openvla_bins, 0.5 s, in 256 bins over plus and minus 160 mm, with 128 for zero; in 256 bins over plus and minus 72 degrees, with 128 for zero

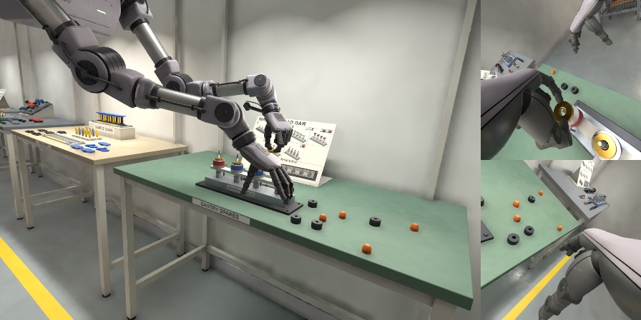R 66 88 740, -5 97 23, 95 11 -28, 96, tips 15 -12 123, 26 105 124, 5 106 125, -16 106 122, -40 102 103. L 115 -27 969, -7 97 22, -47 -23 85, 17, tips 15 -23 109, 23 -66 110, 5 -44 63, -12 -42 56, -28 -40 51. Base. Camera 1235, 5 -97 -23

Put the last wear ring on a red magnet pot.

128 128 128 128 128 128 255 128 128 128 128 128 128 128 128 128 128 128 128 128 128 128 141 146 123 128 126 128 6 128 128 128 128 128 128 128 128 128 128 128 128 128 128 128 128 128 128
